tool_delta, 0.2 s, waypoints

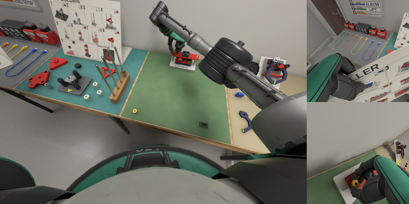R 130 377 563, 5 100 2, 96 -6 27, 14, tips 14 31 124, 24 60 125, 6 60 124, -10 42 56, -22 42 51. L -653 -10 171, 26 96 10, 67 -11 -73, 0, tips 15 -35 124, 20 -48 125, 4 -48 124, -13 -48 122, -28 -49 109. Base. Head -6 56. Camera 1313, 1 87 49, 100 -1 0

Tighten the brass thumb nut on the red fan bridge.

R500500501500500500486t505515495i499494498m500495498r500500500l500500500 L501500499500500500501t502479492i500516493m501505497r500501500l500499500 B500500500
